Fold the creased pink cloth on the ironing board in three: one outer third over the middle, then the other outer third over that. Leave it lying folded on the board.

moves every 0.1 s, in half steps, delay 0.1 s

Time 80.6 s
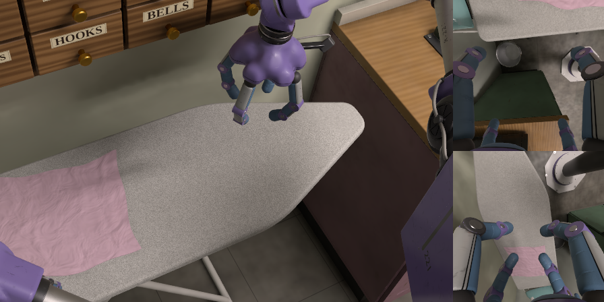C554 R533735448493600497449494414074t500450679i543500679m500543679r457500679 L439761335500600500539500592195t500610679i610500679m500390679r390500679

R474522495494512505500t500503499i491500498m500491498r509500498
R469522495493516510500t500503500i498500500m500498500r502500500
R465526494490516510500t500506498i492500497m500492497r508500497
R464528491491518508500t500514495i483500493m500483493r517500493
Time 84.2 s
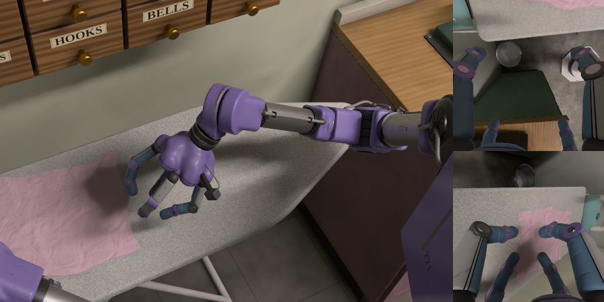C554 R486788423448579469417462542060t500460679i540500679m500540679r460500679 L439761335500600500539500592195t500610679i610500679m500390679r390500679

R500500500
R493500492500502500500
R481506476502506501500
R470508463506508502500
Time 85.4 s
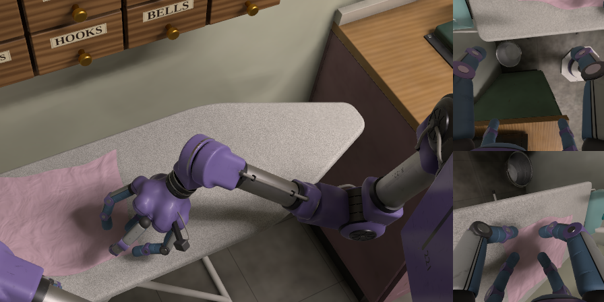C554 R473801407442579479424457548060t500460679i540500679m500540679r460500679 L439761335500600500539500592195t500610679i610500679m500390679r390500679

R502524501
R500512500
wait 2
R500506503t500503501i495500500m500495500r505500500
R501506506
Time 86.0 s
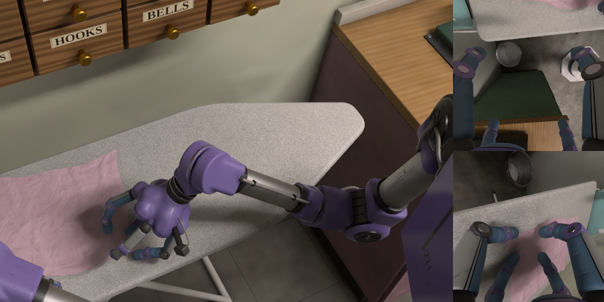C554 R473805407442579479424457548059t500461678i540500679m500540679r460500679 L439761335500600500539500592195t500610679i610500679m500390679r390500679

R501506506t500504500i495500500m500495500
R501506506t500504500i495500500m500495500r505500500
R502506507t500504500i495500500m500495500
R502506507t500503501i495500500m500495500r504499500
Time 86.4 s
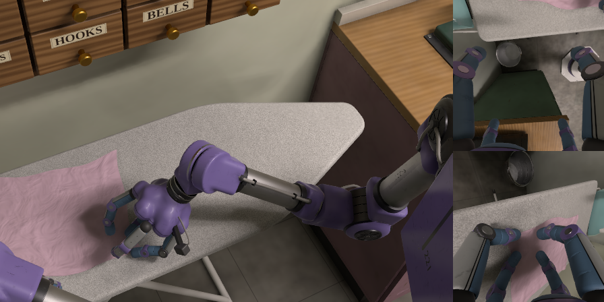C554 R473806408442579479424456548047t500467678i534500679m500534679r466501679 L439761335500600500539500592195t500610679i610500679m500390679r390500679

R501504506t500503501i495500500m500495500r504499500
R501504506t500503501i495500500m500495500r504499501
R501504506t500504501i495500500m500495500r504500501
R504504505t500504500i495500500m500495500r504500500
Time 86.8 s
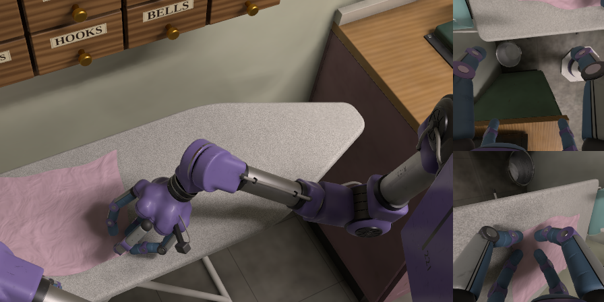C554 R474806409442579479424456548035t500473679i528500679m500528679r472500679 L439761336500600500539500592195t500610679i610500679m500390679r390500679

R502506504t500505500i495500500m500495500r505500500
R501504506t500505500i494500500m500494500r505499500
R501504506t500504501i494500500m500494500r505499501
R501504506t500504500i494500499m500494499r505499500
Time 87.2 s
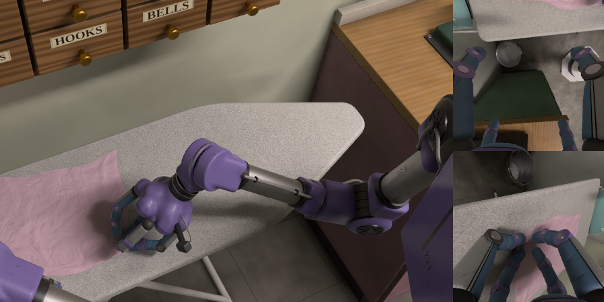C554 R474807410442579479424456548023t500480679i522500679m500522679r478501679 L439761336500600500539500592195t500610679i610500679m500390679r390500679

R501504506t500505500i494500499m500494499r505499500
R501504506t500505500i495500500m500495500r505499500
R502502504t500504500i495500500m500495500r505500500
R502502504t500505500i495500500m500495500r505500500
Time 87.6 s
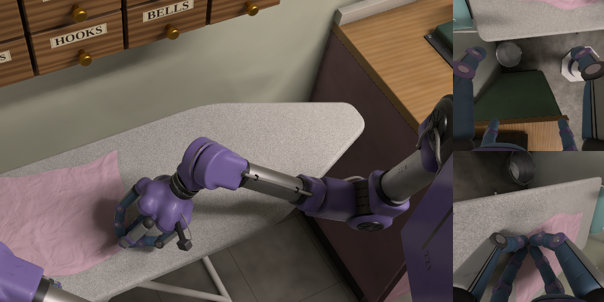C554 R474808412442579479424456548009t500486679i515500679m500515679r484500679 L439761336500600500539500592195t500610679i610500679m500390679r390500679

R501504506t500505500i494500500m500494500r506499500
R501504506t500506499i494500499m500494499r507499499
R501506506t500507499i492500500m500492500r502498498
R501508506t500503499i490500500m500491500r502498498
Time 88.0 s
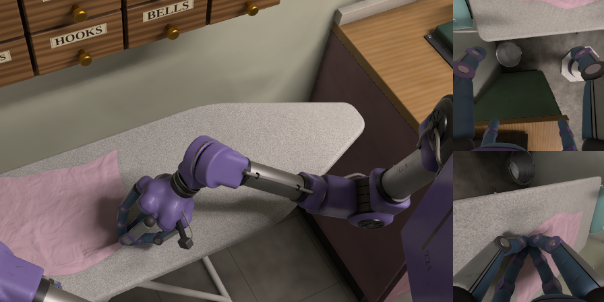C554 R475807412442578479424456548004t500489680i512500681m500512681r486502681 L439761335500600500539500592195t500610679i610500679m500390679r390500679

Rt500504498i489500498m500489498r505497498
Rt500510495i486499491m500486491r515497494
Rt500515491i478500484m501478484r522497488
R500504503t500519489i473500480m501473481r527497484
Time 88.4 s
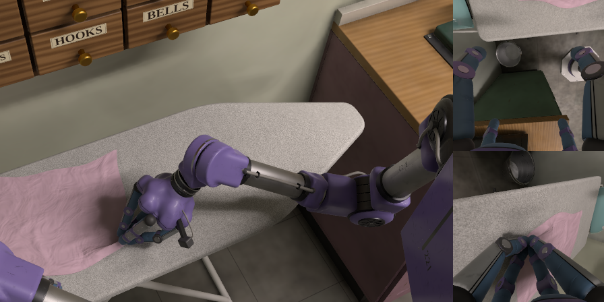C554 R475808413441578479424456548000t500490681i510500684m499510683r486503681 L439761335500600500539500592195t500610679i610500679m500390679r390500679

R499494502
R499480502t500518489i473500483
R494468505497500498500t500514492i479500488m500480488r520497489
R487462511491500496500t500510495i485500492m500486492r515497493
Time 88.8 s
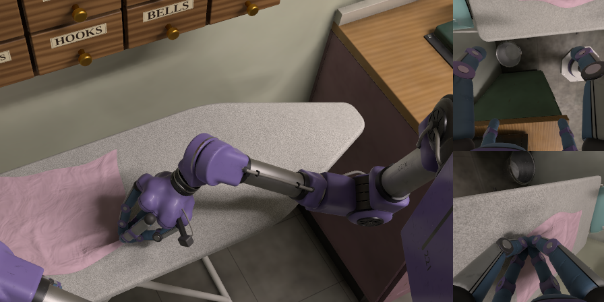C554 R475806413442579479424456548000t500491680i510500682m500509681r487503681 L439761336500600500539500592195t500610679i610500679m500390679r390500679

R480462520482500494500t500511494i483500491m500484491r516497492
R476466529474500491500
R472476539473500490500t500513493i480500489m500482490r518497490
R470486545471498489500t500514492i478500487m500480488r521497488
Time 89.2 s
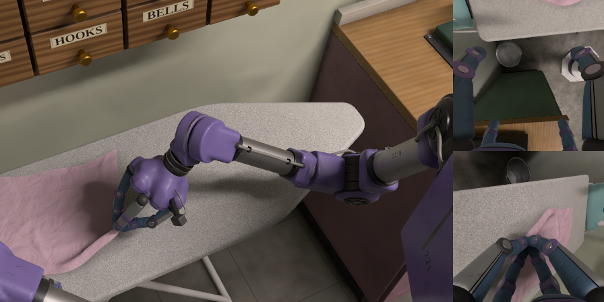C554 R471798417445578470422466553000t500490681i511500682m500509681r487503681 L439761335500600500539500592195t500610679i610500679m500390679r390500679

R466502547470498490500t500516491i476500486m500478487r523497487
R465516548472500492500t500517490i474500484m500476485r525497485
R466526542479500495500t500519488i472500482m500474483r527497483
R473528537488500496500
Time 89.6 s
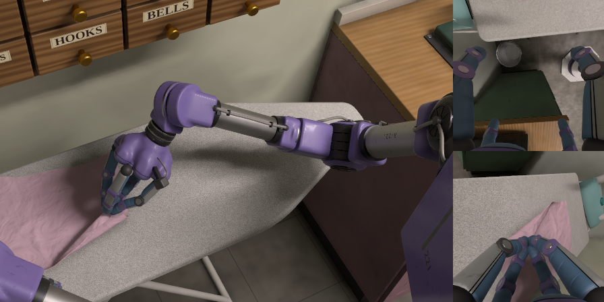C554 R464798426452574453420484558000t500491681i511500682m500509681r487503681 L439761336500600500539500592195t500610679i610500679m500390679r390500679

R483518523494502498500t500518489
Rt500516490i475500485m500477486r523497486
Rt500512494i482500490m500483491r517497491
Rt500510494i484500491m500486492r515497492
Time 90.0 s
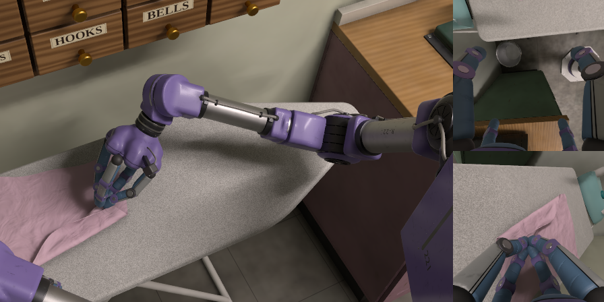C554 R460802431453572449420490559000t500491680i510500682m500509681r487503681 L439761336500600500539500592195t500610679i610500679m500390679r390500679

hold
Rt500511494
hold
hold
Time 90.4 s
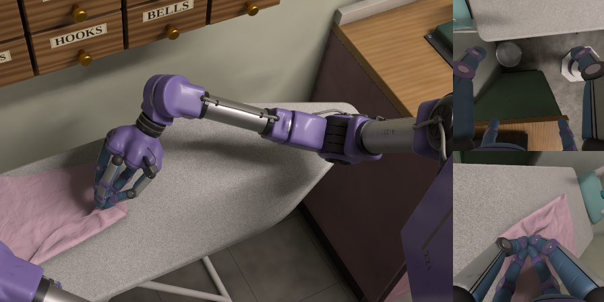C554 R461802431453572449420489559000t500490681i511500682m500509681r487503681 L439761336500600500539500592195t500610679i610500679m500390679r390500679

hold
hold
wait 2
R488498503502500501500
R480496510504500501500
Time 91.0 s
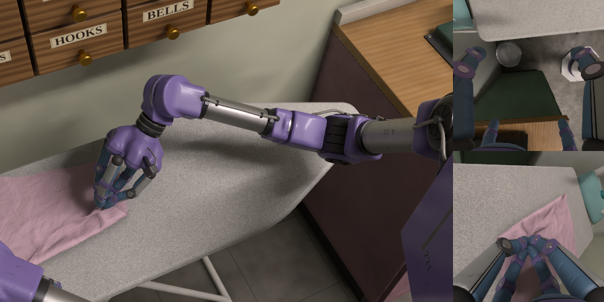C554 R460802431453572449420489559000t500490681i511500682m500509681r487503681 L439761336500600500539500592195t500610679i610500679m500390679r390500679

R498500536504500501500
R526506556504500501500
R541512532t500512494i482500491m500484492r516497491
R540512492t500511494i484500491m500485492r515497492
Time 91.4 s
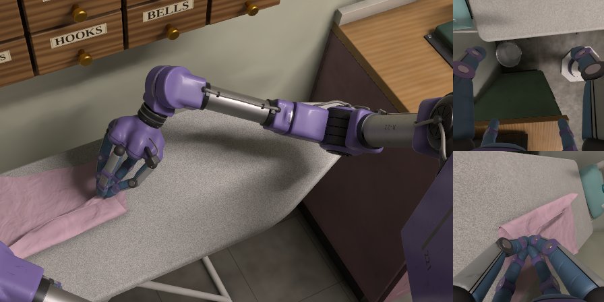C554 R462802439452573452420487559000t500490681i511500682m500509681r487503681 L439761336500600500539500592195t500610679i610500679m500390679r390500679

R526510482
Ri483500491
hold
hold
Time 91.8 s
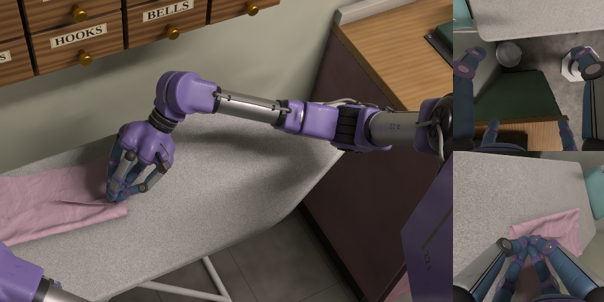C554 R466804437452573452420486559000t500490681i511500682m500509682r487503681 L439761335500600500539500592195t500610679i610500679m500390679r390500679

hold
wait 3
R502500501503500502500t500509495i486500492m501487493r513497493
R501498498509500504500t500496498i501500497m501502497r500497496
R501498498510500503500t500479500i519500498m500520499r484497498
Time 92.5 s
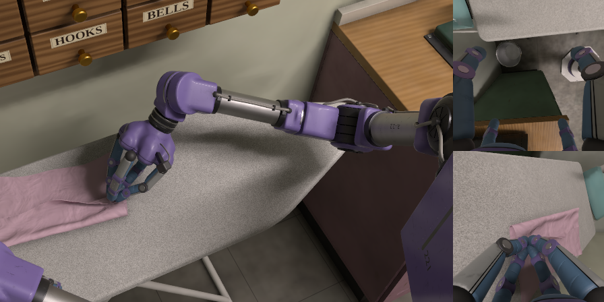C554 R466804437451574453420485558000t500490681i511500682m500509682r486503681 L439762336500600500539500592195t500610679i610500679m500390679r390500679

R501498498510500503500t500472500i527500498m500527500r475498499
R501498498509500504500t500477499i526500500m500526500r476499500
R500498497509500504500i515500499m500516499r486500500
R500498497509500504500
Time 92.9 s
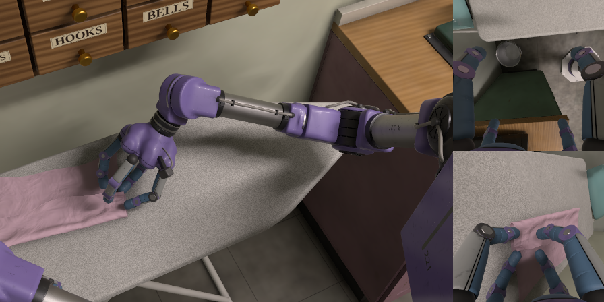C554 R467803437449576459421478557053t500462679i537500680m500535680r463500679 L439761336500600500539500592195t500610679i610500679m500390679r390500679

R501498498510500503500
R501494498512500504500
R500492497514500505500
R501486498514500505500
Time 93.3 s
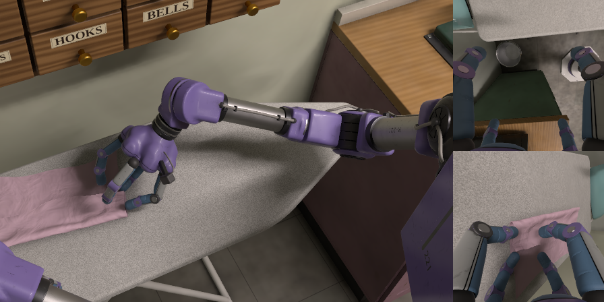C554 R466803437447577465422471555060t500460679i540500679m500539679r460500679 L439761335500600500539500592195t500610679i610500679m500390679r390500679

R502482501514500505500
R499482512514500505500
R492486524515500503500
R487488535515500503500
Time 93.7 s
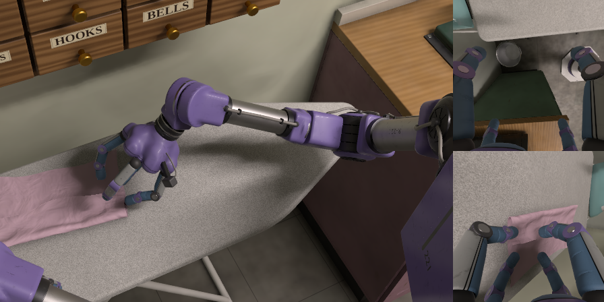C554 R466799438444578473423462551060t500460679i540500679m500540679r460500679 L439761336500600500539500592195t500610679i610500679m500390679r390500679

R484490543514500505500
R480496547
R478502553503500502500
R477506552
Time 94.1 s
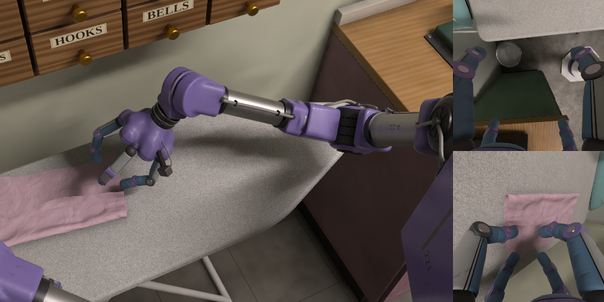C554 R462798448442579479424457548060t500460679i540500679m500540679r460500679 L439761336500600500539500592195t500610679i610500679m500390679r390500679

R479506552
R479508549
R481512546
R488522531
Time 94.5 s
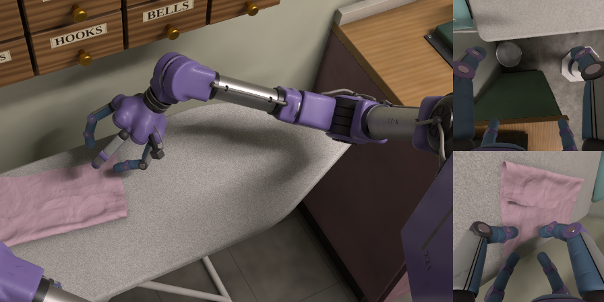C554 R458799459442579479424457548060t500460679i540500679m500540679r460500679 L439761336500600500539500592195t500610679i610500679m500390679r390500679

R495528514
R498528503
R500520500
R500510500
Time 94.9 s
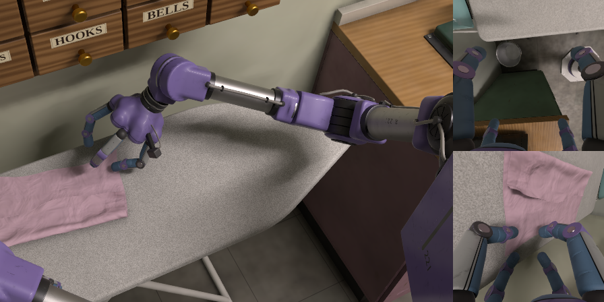C554 R456805462442579479424457548059t500461679i540500679m500540679r460500679 L439761336500600500539500592195t500610679i610500679m500390679r390500679

hold
Rt500498501
hold
Rt500503501i495500500m500494500r505500500
R503504500
R504504498t500504501i495500500m500494500r505500500
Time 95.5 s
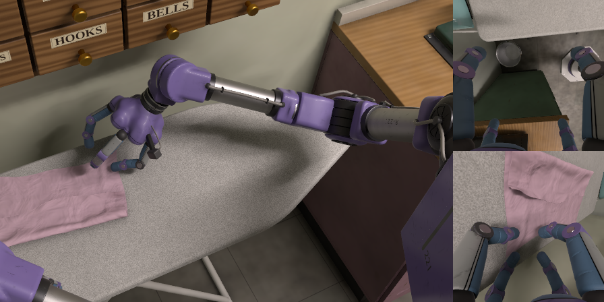C554 R456805462442579479424457548053t500464678i538500679m500537679r463500679 L439761336500600500539500592195t500610679i610500679m500390679r390500679

R504504498t500504501i495500500m500494500r505500500
R504504498t500504500i495500500m500494500r505500500
R504504498t500505500i495500500m500494500r505500500
R504504498t500505500i494500500m500494500r505500500
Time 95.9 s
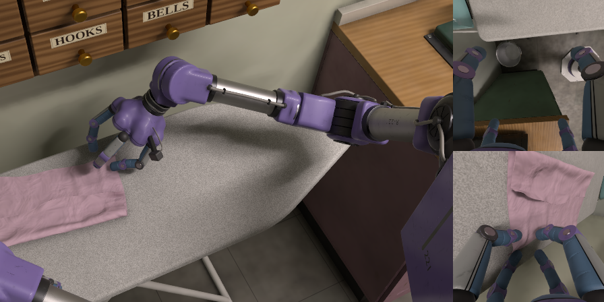C554 R457806462442579479424456548040t500470679i532500679m500530679r469500679 L439761336500600500539500592195t500610679i610500679m500390679r390500679

R504504498i494500500m500494500r505500500
R504504498t500504501i494500500m500494500r505500500
R505502496t500504500i494500499m500493499r506500499
R505502496t500504500i494500499m500493499r506500499
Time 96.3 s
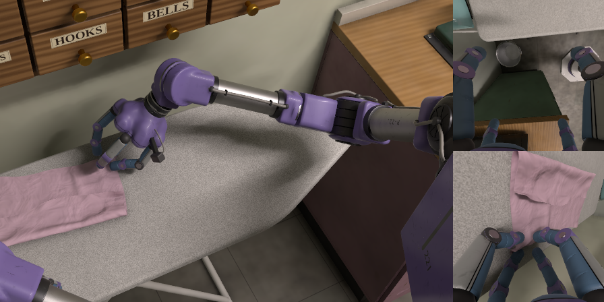C554 R458806461442579479424456548027t500477679i525500679m500523680r474500679 L439761335500600500539500592195t500610679i610500679m500390679r390500679

R502504497t500505500i495500500m500494500r505500500
R502504497t500504500i496500500m500495500r504500500
R504502498t500505500i495500500m500494500r504500500
R504502498t500505500i495500500m500494499r505500500
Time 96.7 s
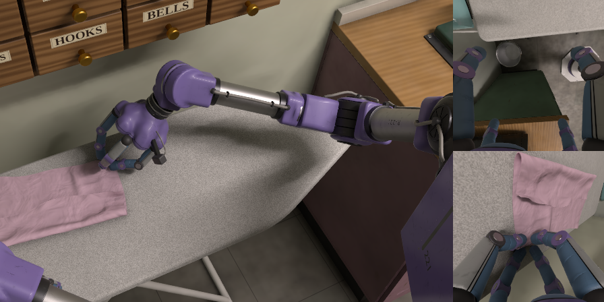C554 R459807460442579479424456548014t500482679i519500679m500516679r480500679 L439761335500600500539500592195t500610679i610500679m500390679r390500679

R505504496t500505500i495500500m500494499r505500500
R505504496t500505500i495500500m500494500r505500500
R504502498t500505500i494500500m500495500r506499500
R504502498t500505500i494500499m500493501r506498499
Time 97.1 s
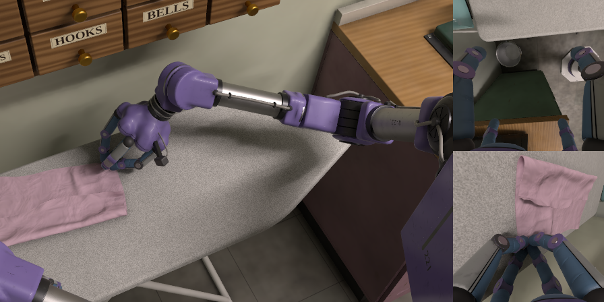C554 R460808460442579479424456548003t500488679i514500680m500510680r484502680 L439761336500600500539500592195t500610679i610500679m500390679r390500679

R505504496t500506500i492500499m500492500r508498499
R505506496t500508499i490500500r507497498
R505506496t500509499i490500499m501492497r504497498
R505508496t500509497i488500495m501489495r511496495
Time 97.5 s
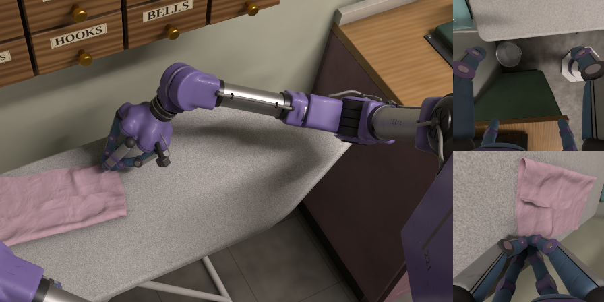C554 R461807459441578479424456548000t500491682i512501684m499510684r485504682 L439761336500600500539500592195t500610679i610500679m500390679r390500679

Rt500513492i480499489m501478489r520496490
Rt500518488i472498483m501469483r527495484
Rt500520487i470498482m501467481r529495482
R500504500
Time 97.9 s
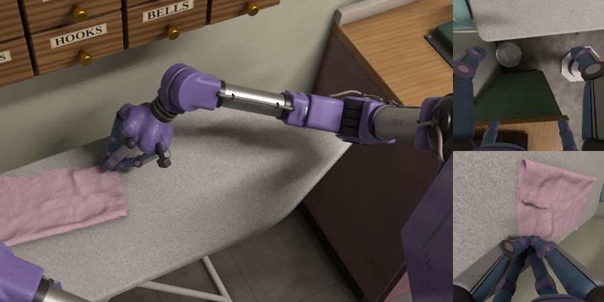C554 R461807459441578479424456548000t500491682i510501683m499509683r486504682 L439761335500600500539500592195t500610679i610500679m500390679r390500679

R500496500
R500482497501500498500
R499468492504500501500t500519489i474500485m501472485r525496485
R497462483510500503500t500514492i481500490m501479489r519497490
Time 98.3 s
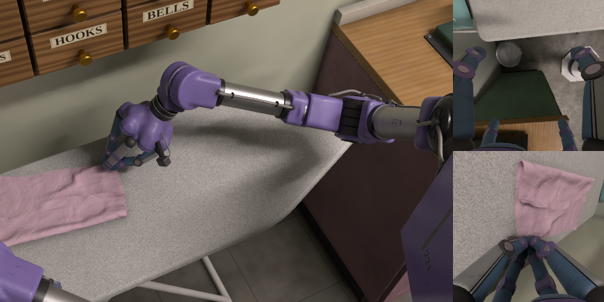C554 R461805458442579480424456548000t500491682i510500683m499509683r486503682 L439761336500600500539500592195t500610679i610500679m500390679r390500679

R497466473518500506500t500513493i483500491m501482491r517497491
R498470462524500508500
R501480451526500509500t500514492i481500490m501481490r518497490
R501490441526500509500
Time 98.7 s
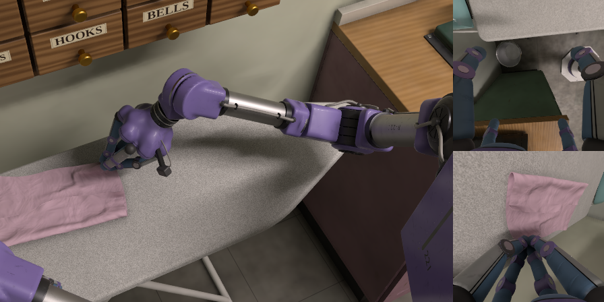C554 R461798452438578491426446540000t500490682i511500683m499509683r486503682 L439761336500600500539500592195t500610679i610500679m500390679r390500679

R502504437524500508500t500516491i479500489m501479489r520497489
R502514437521502508500t500518490i477501487m501477488r523498487
R501522444517502507500t500519489i475501485m501474486r525498485
R503524452514500505500t500521488i473501484m501472484r527498484
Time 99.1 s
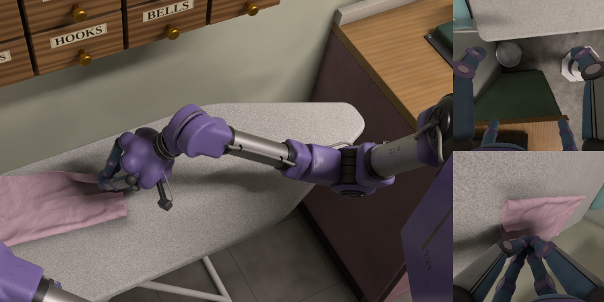C554 R461799440433574504430436531000t500489682i510499683m499508683r486502682 L439761336500600500539500592195t500610679i610500679m500390679r390500679

R503516472t500519489i475500486m501474486r524498486
Rt500518490i477500487m501477487r522498487
Rt500514493i483500491m501482491r517497491
hold
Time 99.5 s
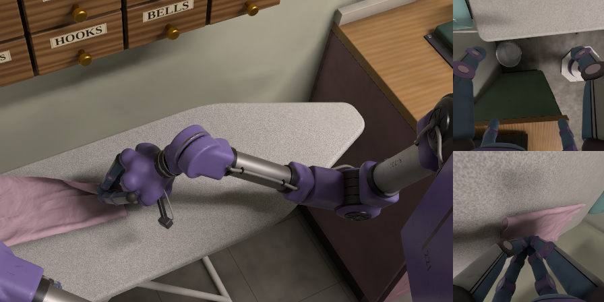C554 R462802435432573507431433528000t500490682i510500683m499509683r486503682 L439761336500600500539500592195t500610679i610500679m500390679r390500679

Rr517497491
hold
R498500499
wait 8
R489504485
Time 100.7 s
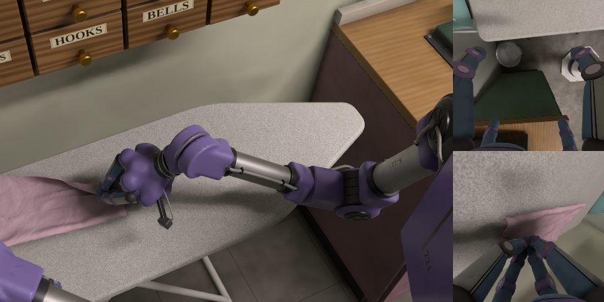C554 R461802435432573507431433528000t500490682i511500683m499509683r486503682 L439761336500600500539500592195t500610679i610500679m500390679r390500679

R479504467
R478502462
R485498467
R493498480
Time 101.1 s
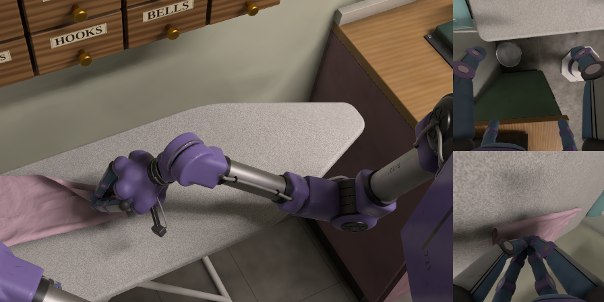C554 R458802429432573507431433528000t500490682i511500683m499509683r486503682 L439762335500600500539500592195t500610679i610500679m500390679r390500679

R498500493
hold
hold
hold
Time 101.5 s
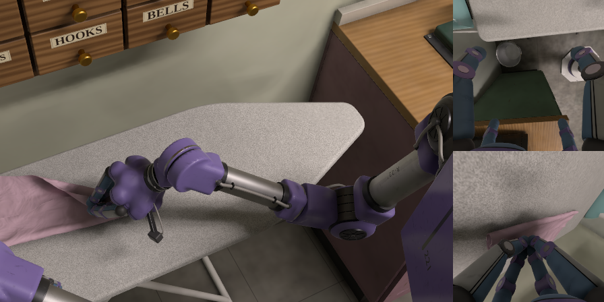C554 R457802427432573507431433528000t500490682i511500683m499509683r486503682 L439761336500600500539500592195t500610679i610500679m500390679r390500679

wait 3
R490492500
R488486499
R522490491
R562500486
